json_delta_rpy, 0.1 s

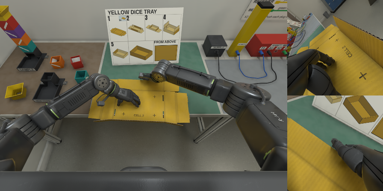R 551 -12 830, -27 27 -93, 96 6 -26, 0, tips 54 80 67, 20 68 88, 4 70 94, -11 66 89, -26 59 77. L 452 78 817, 1 -3 -100, 3 100 -3, 81, tips 12 10 103, 18 -89 104, 5 -92 105, -11 -90 102, -24 -88 86. Base. Head 0 57. Camera 121 1 1426, 54 0 -84, 0 -100 0

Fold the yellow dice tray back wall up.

{"right": {"position": {"x": -4.6, "y": -0.6, "z": 2.5}, "rotation": {"roll": -0.2, "pitch": -0.4, "yaw": 1.4}}, "left": {"position": {"x": 0.1, "y": -0.3, "z": 0.0}, "thumb": {"thumb_x": 0.9, "thumb_y": 0.1, "thumb_z": -0.2}, "middle": {"middle_x": -0.7, "middle_y": 1.8, "middle_z": 0.1}}}
